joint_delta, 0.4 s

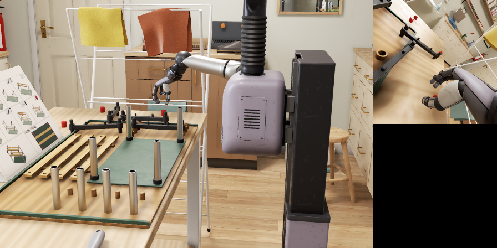R joints 124 96 64 72 -96 -59 1, 424 -612 80, 1 0 -100, 91 -41 0, 32, tips 13 17 105, 20 61 105, 5 62 105, -8 33 55. Torso joints 729. Base. Camera 15 1358 556, 15 -95 -27, -99 -16 0

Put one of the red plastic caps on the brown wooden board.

R380335413195686621493501t500500500m500501500r500500499 B500500500
